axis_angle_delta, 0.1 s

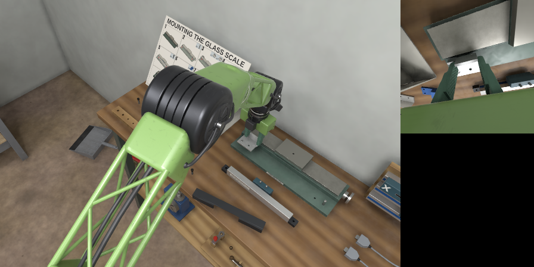R 1065 -45 934, 0 0 -100, -25 -97 0, 43. Base. Camera 363 -242 1851, 54 32 -78, 51 -86 0

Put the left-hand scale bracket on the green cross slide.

position: 0.0 0.0 0.0; gripper: 3.3
